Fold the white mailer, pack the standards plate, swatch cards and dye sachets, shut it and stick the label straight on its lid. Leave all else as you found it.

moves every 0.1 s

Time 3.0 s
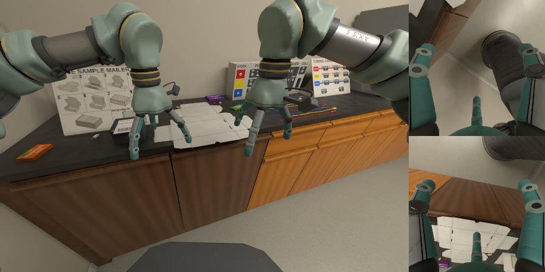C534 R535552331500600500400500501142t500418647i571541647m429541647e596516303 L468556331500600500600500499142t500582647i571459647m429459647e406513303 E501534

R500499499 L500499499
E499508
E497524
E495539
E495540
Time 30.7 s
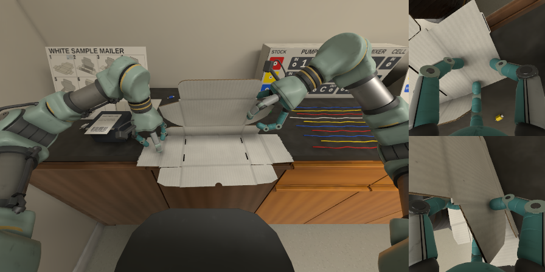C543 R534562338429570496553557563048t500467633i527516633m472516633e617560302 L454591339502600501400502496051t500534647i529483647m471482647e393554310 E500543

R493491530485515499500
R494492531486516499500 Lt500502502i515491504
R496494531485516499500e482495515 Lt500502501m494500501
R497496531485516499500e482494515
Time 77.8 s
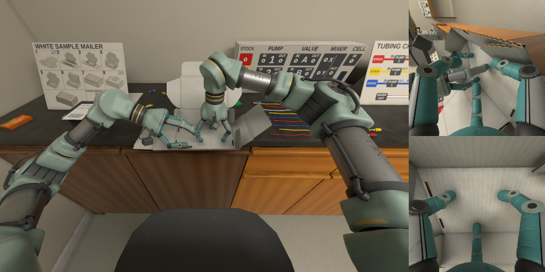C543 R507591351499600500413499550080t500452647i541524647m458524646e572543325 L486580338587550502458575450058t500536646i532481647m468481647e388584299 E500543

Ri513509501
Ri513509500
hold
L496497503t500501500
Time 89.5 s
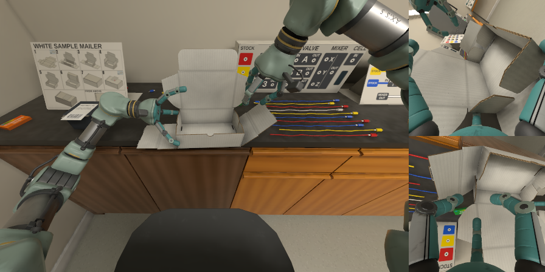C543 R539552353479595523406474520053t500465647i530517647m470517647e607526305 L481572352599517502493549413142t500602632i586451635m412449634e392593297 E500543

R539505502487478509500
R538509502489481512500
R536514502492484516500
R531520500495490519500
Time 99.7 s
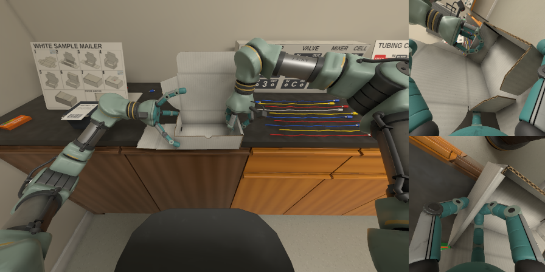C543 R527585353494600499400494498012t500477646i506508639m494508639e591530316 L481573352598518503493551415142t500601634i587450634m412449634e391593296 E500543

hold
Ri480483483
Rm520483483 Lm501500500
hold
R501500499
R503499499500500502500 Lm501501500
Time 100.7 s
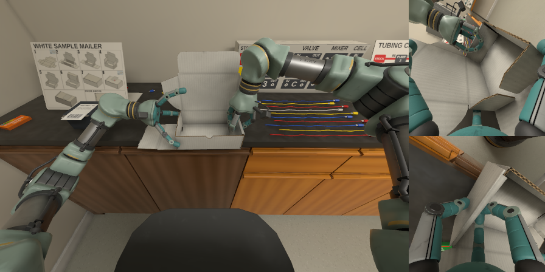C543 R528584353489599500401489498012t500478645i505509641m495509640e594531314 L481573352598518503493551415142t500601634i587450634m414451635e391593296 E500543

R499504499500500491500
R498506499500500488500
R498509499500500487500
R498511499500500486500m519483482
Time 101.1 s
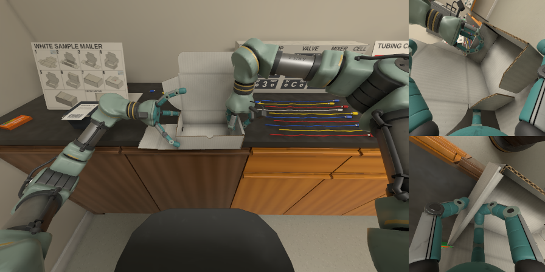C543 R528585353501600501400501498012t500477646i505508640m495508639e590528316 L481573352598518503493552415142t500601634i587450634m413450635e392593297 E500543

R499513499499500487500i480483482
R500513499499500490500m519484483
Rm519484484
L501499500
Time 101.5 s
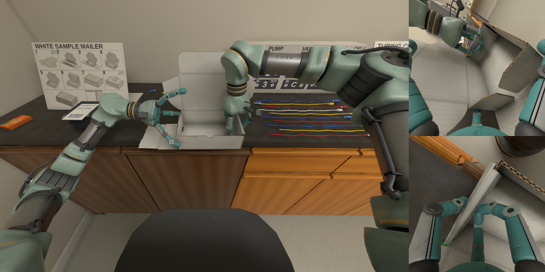C543 R528585354511599501401511498011t500475647i505507639m495507638e584525318 L481573352598518503493552415142t500601634i587450634m413450635e392593297 E500543

hold
hold
R501504497500499503500
R500498495500499508500
R500496495500499513500m519485485
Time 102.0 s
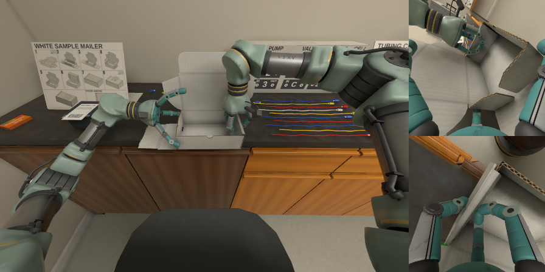C543 R528585353509600501400509498011t500476647i505507639m495507638e585526317 L481573352598518503493551415142t500601634i587450634m413450635e392593297 E500543

R501495496499500516500
R501495498500500517500m519485484 Lt500500501
R501495498500500516500
R500496499500500511500t500526484 Lt500499501
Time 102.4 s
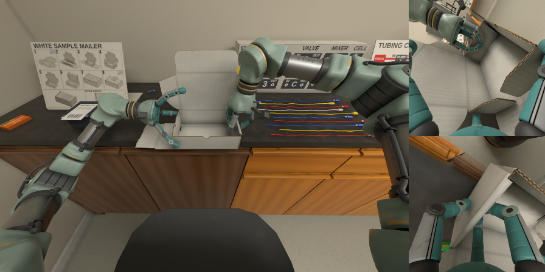C543 R527584352488599501401488498006t500482644i505506640m495505639e595532314 L481573352598518503493551415142t500602633i587450634m411448633e391593296 E500543

R500498499 Lm502502501
Rt500524486 Lt500498501
Lt500497502m503502502
Lm502502501
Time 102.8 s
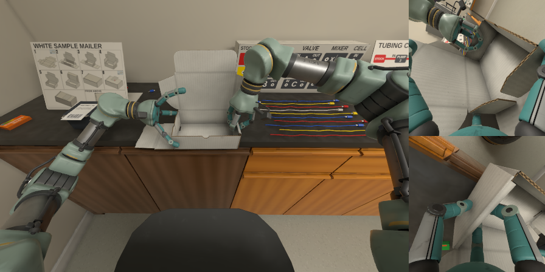C543 R527584352484599500401484498003t500484644i505504640m495504639e596533314 L480573352598518503493551415142t500602633i587450634m413449634e391593296 E500543

Rt500525486i479486482m521487483 Lm502502501
Lt500497502
hold
R499498499500500500500i478486481
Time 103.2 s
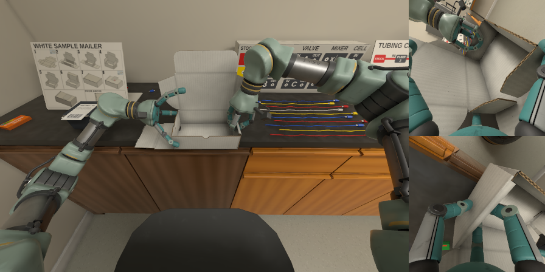C543 R527584352484599500401484498003t500484644i505504640m495504640e596533314 L480573352598518503493551415142t500601634i587450634m414450635e391593296 E500543

R498500498500500495500t500525485 Lt500497502m500501500
R497503497500499489500 Lm499501500
R496505496501499484500 Lt500497502
R496506497501499483500 Lt500496502
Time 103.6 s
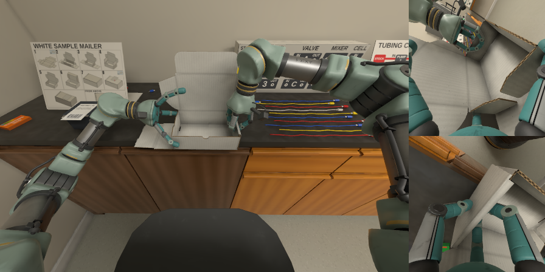C543 R527585352494600500400494497003t500484644i505504640m495504640e592530315 L480573352598518503493551415142t500601634i587450634m413450634e391593296 E500543

R497507497501500484500
R498509497500500485500 Lt500497502
Rt500525484 L502499499500500499500
hold
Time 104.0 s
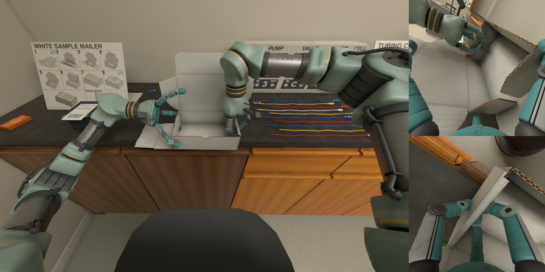C543 R527586352510599502401510497003t500484644i505504640m495504639e583525317 L480573352598518503493552415142t500600634i587450634m413450634e391593296 E500543

R501507498499500498500
hold
hold
Lt500502498i505498497m496498498
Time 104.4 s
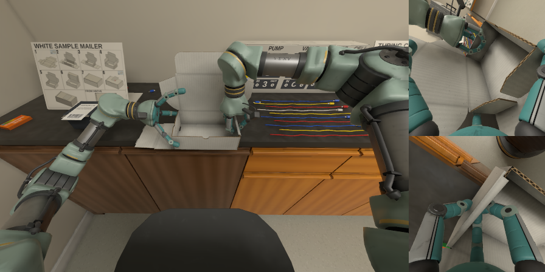C543 R527586352513599502401513497003t500484644i505504640m495504639e582525318 L480573352598518503493552415142t500600634i587450634m413450634e391593296 E500543

Lt500508493i509495494m490495493
Lt500509493m490494493
Lm495497496
Lm500499500
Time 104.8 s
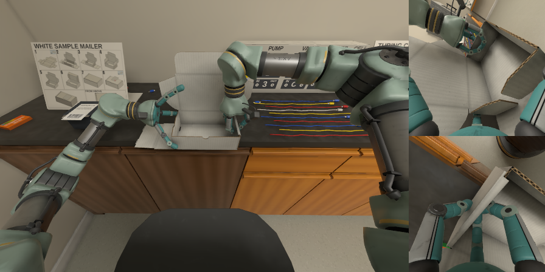C543 R526586352512599502401512497003t500484644i505504640m495504639e582525318 L481573352598517503493552415142t500609627i596445628m403444628e392593296 E500543

hold
R501506497499500500500
R501502496500500505500
R502497495500500509500
R508497495500500509500
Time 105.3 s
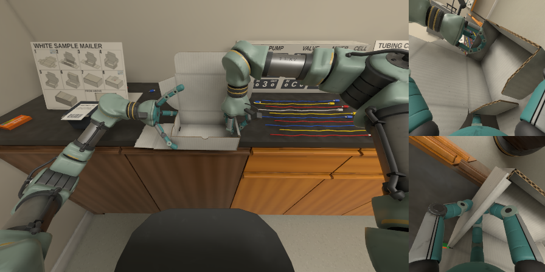C543 R526585351506600502400506497003t500485644i505505641m495504640e585526317 L481573352598517503493552415142t500609627i596445628m404444628e392593296 E500543

R516497497500499505500 L500498499500500501500t500499500m501501500
R521498498 L491495498499500507500t500495504i494504506m507504506
R522498499m521486481 L480491497498501514500t500496503i496502503m503502503
R522499499 L473487495498500518500t500489509i489506508m510506507
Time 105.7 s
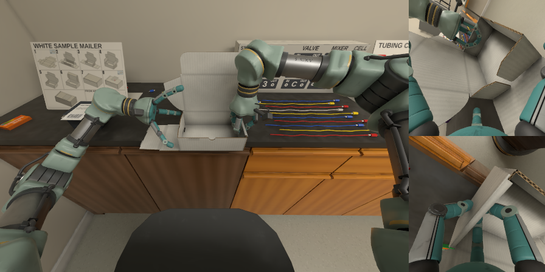C543 R533585350503600502400503496003t500485644i505505641m495505640e592527314 L476571351596527502488549414142t500605630i592447632m408447632e389589296 E500543

R520499498 L473487492498500517500t500487510i491505506m509505506
R514499498 L477488490499500515500t500488509i491505506m508505505
L480488489500501514500t500489508i493504506m508504506
L480489490503502514500t500491506i489507508m511506508
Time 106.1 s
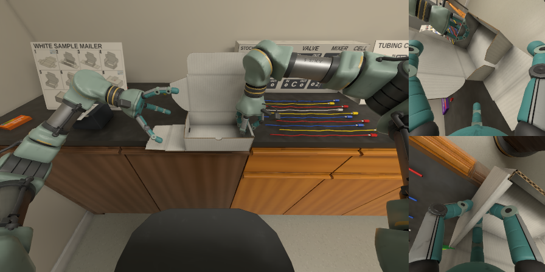C543 R537585350503600502400503496003t500485644i505505641m495505640e596528312 L469569349590543501480545413142t500592641i582452639m417452638e383577296 E500543

R501499499 L479491490505504513500t500490506i489506508m511506508
L477496490509507513500t500491504i488507506m511507506
L476500490513510514500t500493502i489506503m511507503
L475505489517514515500t500495501i490506501m510506501
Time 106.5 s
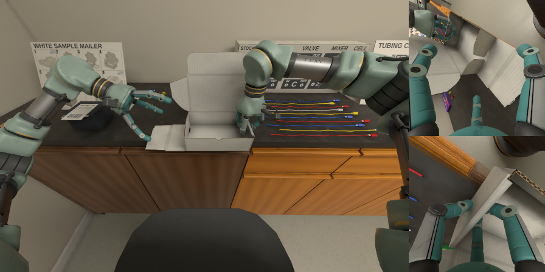C543 R537585350503600502400503496003t500485644i505505641m495505640e597528312 L459568345581559500464550422139t500579647i567462647m433462647e379568294 E500543

L474508488520517515500t500496500i490506500m510506500
L474510488521518515500t500495500i491505500m510505500
L475509490521517515500t500491500i491505500m510506500
L483505493514512511500t500490500i490505500m510506500
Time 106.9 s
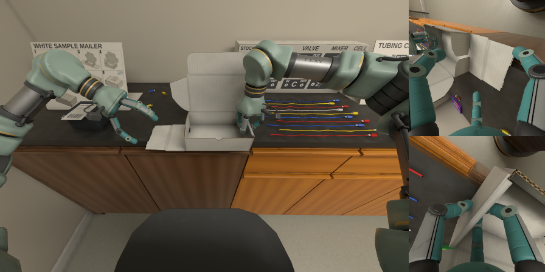C543 R538585350503600502400503496003t500485644i505505641m495505640e597528312 L449572342569572501440558446115t500571647i555468647m445469647e375562291 E500543

Lt500491500i491505500m510506500
Lt500492500i491506500m510506500
L501499499500500500500t500492500i490506500m510506500
Lt500491500i491505500m504502500
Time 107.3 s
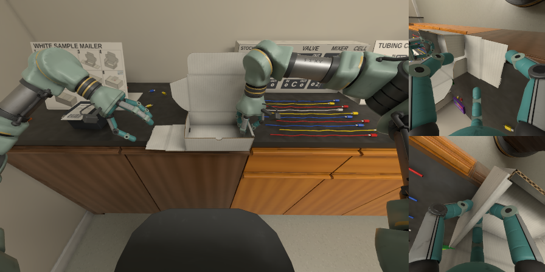C543 R537585350503600502400503496003t500485644i505505641m495505640e597528312 L448572341567574501436558449090t500560647i544475647m457476647e374560290 E500543

Lt500491500i496502500m504502500
Lt500491500i497502500m503502500
L502498498t500491500
R502498499 Lt500499499i494503499m505503499
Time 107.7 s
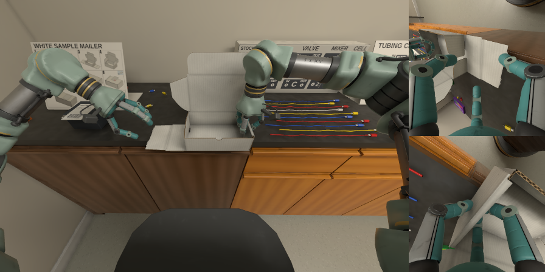C543 R537585350503600502400503496003t500485644i505505641m495505640e597528312 L448572341567574501436558449077t500549647i540477647m460477647e374560290 E500543

Lt500488498i481511495m519511495
Lt500497500i497502500m503501500
Li505497501m495497501
Lt500502501m490494502
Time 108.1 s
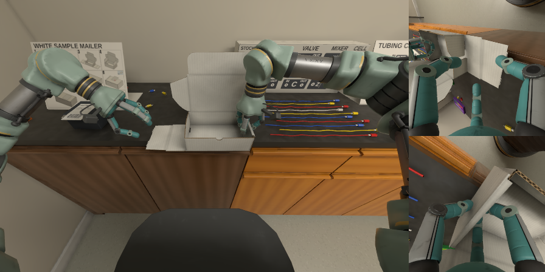C543 R538585350503600502400503496003t500485644i505505641m495505640e597527312 L448572341567574501436558449068t500545647i535480646m464480646e374560290 E500543

L501499499
Rt500513494i488492491m511492492 L506495497502500504500t500498500i501500500m500500501
Rt500501500i499500500m501500500 L515487493505499510500m501501500
Rt500499500i501501500m499501500 L524479490507498515500t500497499i496502499m504502499
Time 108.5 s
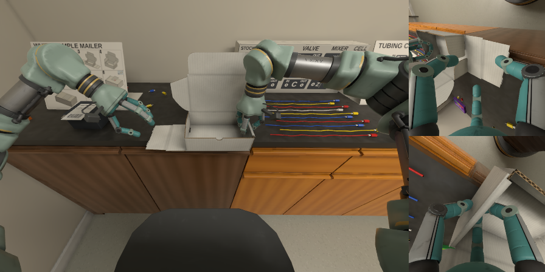C543 R538585350503600502400503496006t500483645i506506642m494505641e597527312 L451570340562578504433555451071t500543647i538478647m462478647e375559291 E500543

Rt500498500i502501500m498501500 L528475488508497518500t500486497i482510496m517510496
R499500498500501502500t500500499i500499499m501500499 L530475489508496518500t500498500i498501500m502501500
R493503499499502506500t500500499i500500499m500500499 L531476491509496518500t500489498i487507497m513508497
R491507499498503508500t500492500i510505502m491505502 L534479494510496518500t500501502i504498502m497498502
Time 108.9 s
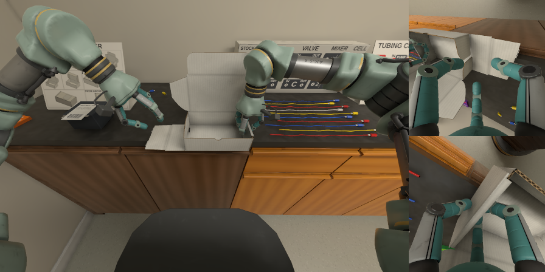C543 R536586350500600501400500498009t500481644i507506641m493506641e597528312 L460562338543589514424544452047t500534645i527484645m473485645e382547299 E500543

R493512499498502507500t500478501i521511504m479511504 L536483498510497518500t500501501
R497514499499501504500t500472501i525513504m475513505 L539487504511497517500t500502501i504498502m495497502
R500515498t500484501i519510503m481510503 L542491510512497516500
R500514499t500496501i511505502m489506502 L545494515513496515500t500497499i496502499m504502499
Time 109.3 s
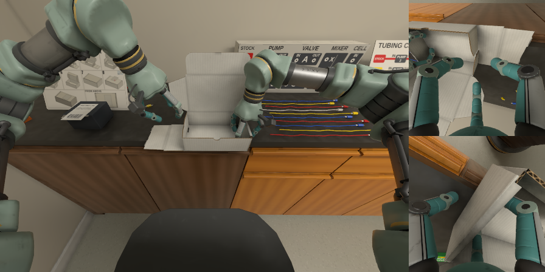C543 R535591350495600499400495499062t500456646i532519646m469519646e598534313 L473558340523593528418534455054t500535646i530483647m469482647e396533308 E500543

R500514499i506502501m494502501 L546496518514496515500t500492498i489506497m512507497
R499512499t500502501i503501501m496501501 L547497519514496515500t500497500i495503499m505503499
Rt500502501i504502501m496501501 L548498520514496515500t500488496i485509494m515509494
Rt500503501m496502501 L540499518511497512500t500502502i505497502m495497502
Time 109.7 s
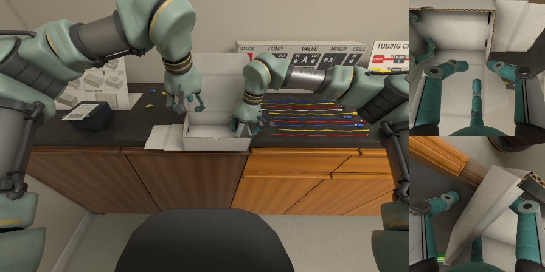C543 R534592351495600500400495499063t500456646i533519646m467519646e598535314 L489557349503590544414525455030t500526644i519489643m481489643e418522316 E500543

R500512499i505502501m495502501 L524499511507498507500
Rt500504500i506503501
Ri507502502m494502502 Lt500503500
hold
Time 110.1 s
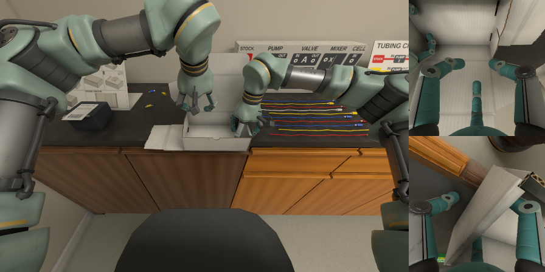C543 R534592351496600500400496499064t500457646i533520645m467520646e598534314 L493557351499588548414524455048t500532647i528484647m472484647e426518317 E500543

Rt500504501i508502503m493502502
Rm492502502
Ri509503503m491503502 L499500500
Rt500505500 L498501502
R499513499i510503502
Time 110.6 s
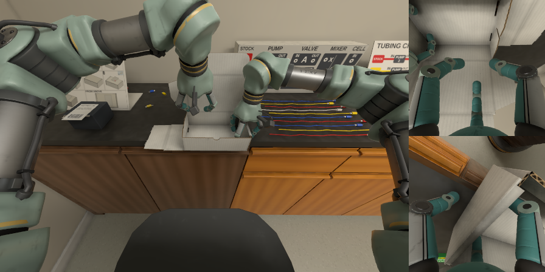C543 R534591351495600500400495499064t500457647i533520646m466520647e598534314 L493557351499588548414524455049t500533646i528484647m472484647e425518317 E500543

Ri511504502m492502501
hold
Rt500505500i512504502m492502501
hold
Rt500505500i513504502m493502501 L499499502501500500500
L499495515507501500500
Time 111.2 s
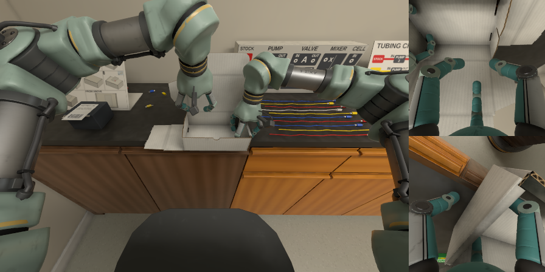C543 R535591351495600500400495500066t500458647i533520646m463521647e598534314 L493557351499588548414524455049t500533646i528484647m472484647e425519317 E500543

Rt500506500i514505502 L498492532513501500500
Rt500506499 L498490547514501500500
Ri515505502 L498493553509500500500
Rm495502501 L499500554501500500500
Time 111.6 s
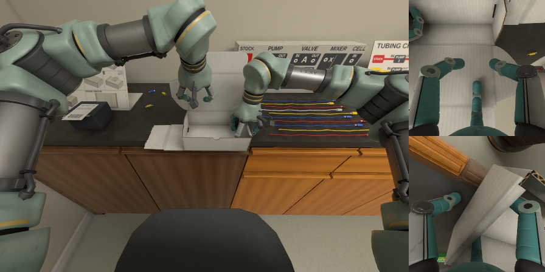C543 R534592351495600500400495499065t500460647i534520646m463521646e598535314 L492555363500581559413529460049t500533646i528484647m472484647e426520317 E500543

Rt500502500 L499508552493500500500
Rt500500501i514506502 L500516546486500500500m498499500
Rm495503501 L500520539483500500500
Rt500498501i515506502 L500510516490500499500m495498501
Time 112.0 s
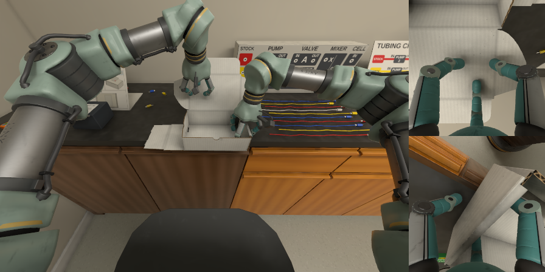C543 R534592351494600500400494499064t500463646i535520646m463520646e598535314 L492559382499588548413523456046t500533646i528484647m476486645e434524321 E500543

Rm496503502 L498494491499500499500m494497502
Rt500497501i514506502 L493482464m493496502
Rt500496501 L488480449
Rt500495500m497503501 L482484441498500500500m496498501
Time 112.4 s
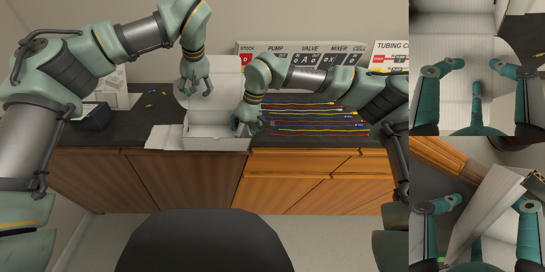C543 R534591351494600500400494499065t500463646i537520646m463520647e598535314 L490556374500588547413524456050t500533646i528484647m470483647e429521319 E500543

Rt500494501i512507502m497504501 L478489441495500500500t500502500i502499500
Ri511507502 L470495445491503496500m500500499
Rt500494501 L463500451489506492500t500503500i503498500m499500499
Ri510507502 L457506459487508488500
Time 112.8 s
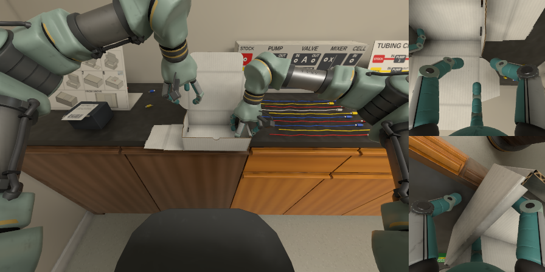C543 R534592351494600500400494499066t500462646i538521646m463520647e598535314 L481554354505591540413524457054t500535646i530483647m469482647e414520314 E500543

Rt500493501m498505501 L455510465487510486500t500503500i503498500m498499500
Rt500493501i509507502 L456513470487511484500t500503500i503498500m498499500
Rt500493501 L457512472488511483500t500503500m498498500
Rt500493502i508507503 L457512472488511483500t500504500i503498500m497498500
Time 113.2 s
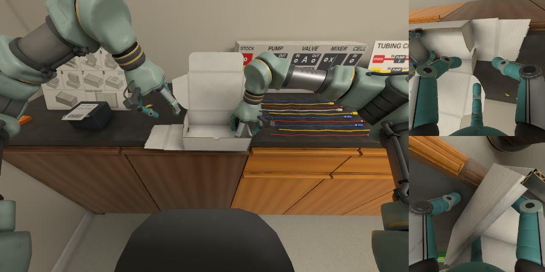C543 R534592351494600500400494499067t500460646i538520646m463520646e598535314 L467558342527593525413534464061t500538646i533481647m467481647e393533306 E500543

Rt500493502i507507503 L458513474488512484500i503499500m497498500
Rt500493502 L461517484493517486500t500504500i504498500m496498500
Rt500493501i507508502m499505501 L465521497499522487500
Rt500493501i506509502 L469527506504526487500t500504500i503498500m497498500
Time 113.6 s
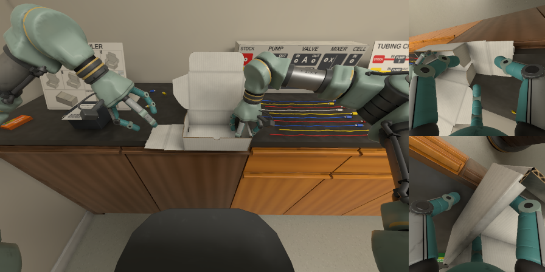C543 R534591352494600500400494499068t500459647i538519647m463521647e598535314 L454564336547588509415548477069t500543646i537479647m463479647e378546295 E500543

Rm500504501 L472533508505525488500
L480540506504518492500
Ri505509502 L491545502
Ri505510502m501503501 L500545500501503499500
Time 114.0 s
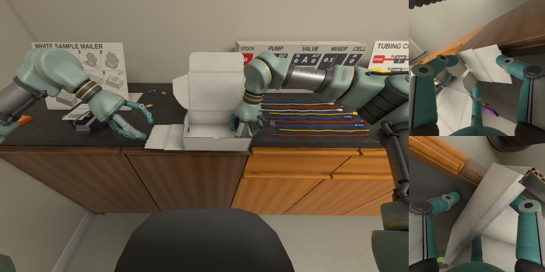C543 R535591351494600500400494499069t500458647i538519647m463521647e599535314 L446577338558582501418558500073t500545646i538478647m462478646e372557288 E500543

Ri504510502 L504541499
L509532500
Rm502503500 L514524500
Ri503510501 L523514500
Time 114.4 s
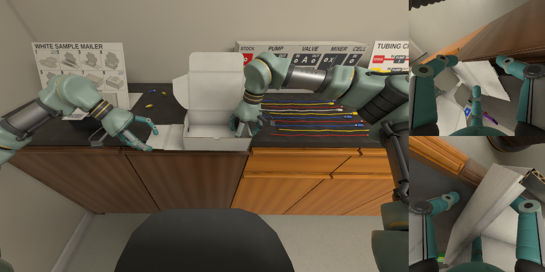C543 R534591352494600500400494499069t500458647i538520647m463522647e599535314 L448590338558581501419558500073t500545646i538478647m462478646e372563287 E500543

Rt500495501i503511501 L526506500
Rm502502500 L522501499
Ri502509501m502501500
Rm502500500 Lt500499500
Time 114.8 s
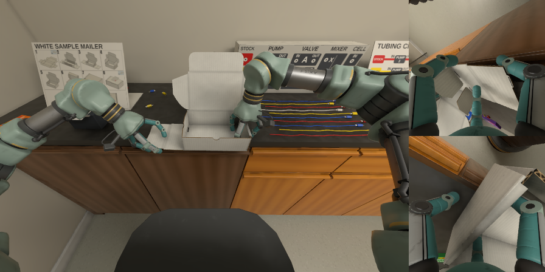C543 R534591351495600500400495499070t500458647i538523647m464523647e598535314 L455592337558582501418558500074t500546646i538478647m462478646e374565290 E500543

Ri501507501m502499500 L501498500
Rt500496501i500506501
Rm502499500
Ri500505502m502498500
Ri499505502 L502499500t500499501
Rt500497501i499504502m502497500 L503499500
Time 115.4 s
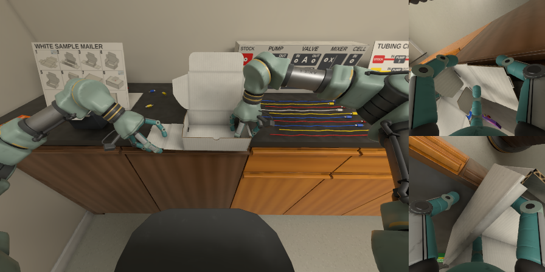C543 R534591351495600500400495498070t500457647i538523647m464523647e598535314 L456592338558581501419558500073t500545647i538478647m462478646e375565291 E500543

hold
Ri498504501m503497500
Rt500498501i498503501
Rm503497500 Lt500500499
Ri497503501m503497500
Rt500499501i497502501m503497500 L500493501500500498500
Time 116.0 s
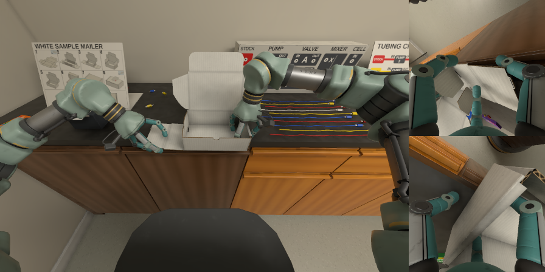C543 R534591351495600500400495498069t500457647i538523647m464521647e598535314 L456592338558581501419558500073t500545647i538478647m462478646e375565291 E500543

L499479504500501493500
Ri496502501 L498466508500502487500
Ri496501501m502497500 L500459510500502482500
L504460511499501480500
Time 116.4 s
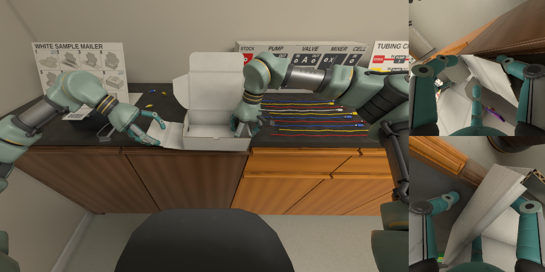C543 R534591351495600500400495498069t500457647i537523647m465520647e598535314 L456582340568573500427568502073t500545646i538478647m462478646e374564290 E500543

Rt500500501i495500501 L507462511499500479500
Rt500501500 L511464512499500479500
Ri496499501m502500500 L513467513500500478500
L516470514500500478500
